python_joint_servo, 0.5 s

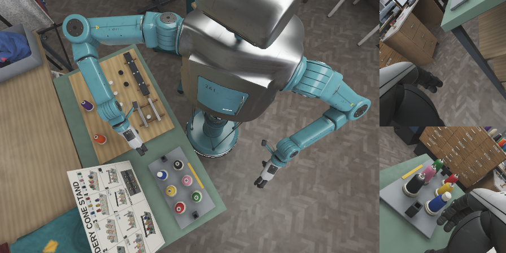R joints 104 70 -121 118 87 -31 -10, 420 -245 143, 1 0 -100, 58 82 1, 42, tips 15 18 124, 21 76 125, 4 75 125. L joints -32 52 -8 128 7 -48 48, 294 325 -14, 0 0 -100, -100 0 0, 96, tips 15 12 123, 21 -106 124, 4 -106 125. Torso joints 358. Base. Camera 477 44 928, -27 -15 -95, -41 91 -3
right.servo_j([1.813, 1.223, -2.110, 2.065, 1.527, -0.549, -0.172])
right.gripper.move(0.042)
right.move_thumb(0.015, 0.018, 0.124)
right.move_index(0.021, 0.076, 0.125)
right.move_middle(0.004, 0.075, 0.125)
left.servo_j([-0.550, 0.913, -0.141, 2.227, 0.118, -0.832, 0.839])
left.gripper.move(0.096)
left.move_thumb(0.015, 0.012, 0.123)
left.move_index(0.021, -0.106, 0.124)
left.move_middle(0.004, -0.106, 0.125)
torso.move(0.358)
base.move(0.000, 0.000, 0.000)

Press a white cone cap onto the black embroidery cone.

right.servo_j([1.766, 1.665, -2.104, 2.127, 1.676, -0.632, -0.567])
right.gripper.move(0.043)
right.move_middle(0.004, 0.076, 0.125)
left.servo_j([-0.549, 0.912, -0.142, 2.227, 0.117, -0.834, 0.838])
